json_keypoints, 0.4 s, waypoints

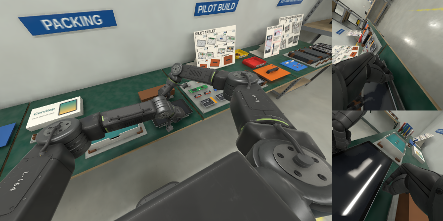R 548 -225 33, -8 1 -100, -1 100 1, 0, tips 12 33 105, 14 42 105, 5 37 57, -8 34 51, -18 34 46. L 401 -228 32, 18 0 -98, -1 100 0, 0, tips 12 -33 105, 14 -42 105, 6 -36 62, -8 -34 55, -18 -33 50. Base. Camera 124 -35 525, 57 -27 -77, -43 -91 0
{"right": {"points": [558.1, -226.5, 152.9, 548.2, -235.5, 33.2, 548.1, -215.5, 33.4], "thumb": [12.4, 33.5, 104.5], "index": [14.1, 42.3, 105.1], "middle": [5.0, 36.8, 57.3], "ring": [-7.9, 34.4, 51.0], "little": [-18.0, 33.7, 46.3]}, "left": {"points": [379.8, -228.1, 149.7, 400.9, -217.6, 31.6, 401.1, -237.6, 31.6], "thumb": [12.1, -33.2, 105.3], "index": [14.3, -42.1, 105.2], "middle": [5.7, -36.2, 61.9], "ring": [-8.1, -34.0, 55.1], "little": [-18.2, -33.2, 49.6]}, "base": [0.0, 0.0, 0.000]}

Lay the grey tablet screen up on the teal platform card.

{"right": {"points": [545.1, -225.8, 152.8, 534.8, -235.8, 33.3, 534.7, -215.8, 33.3], "thumb": [13.3, 37.4, 103.0], "index": [15.0, 37.8, 103.2], "middle": [5.0, 36.8, 57.2], "ring": [-8.0, 34.5, 50.9], "little": [-17.5, 33.5, 47.0]}, "left": {"points": [394.0, -227.5, 149.8, 414.3, -217.3, 31.6, 414.5, -237.3, 31.6], "thumb": [13.1, -39.3, 103.3], "index": [14.9, -38.2, 103.5], "middle": [5.7, -36.2, 60.9], "ring": [-8.1, -34.0, 54.0], "little": [-17.2, -33.2, 48.6]}, "base": [-0.3, -0.3, 0.000]}
